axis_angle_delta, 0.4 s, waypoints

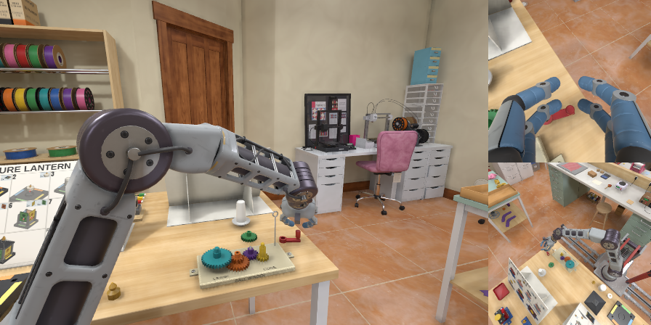R 676 -589 73, 62 -34 -71, -49 -87 0, 24, tips 18 -20 146, 18 20 146, -18 19 146, -18 -20 147. Camera 31 -253 424, 95 -23 -22, -24 -97 -2

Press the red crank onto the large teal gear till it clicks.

position: -0.2 0.2 -1.0; rotation: -0.72 -0.23 -0.66 0.1; gripper: 2.4; thumb: 0.0 0.0 0.0; index: 0.0 0.0 0.0; middle: 0.0 0.0 0.0; ring: 0.0 0.0 0.0
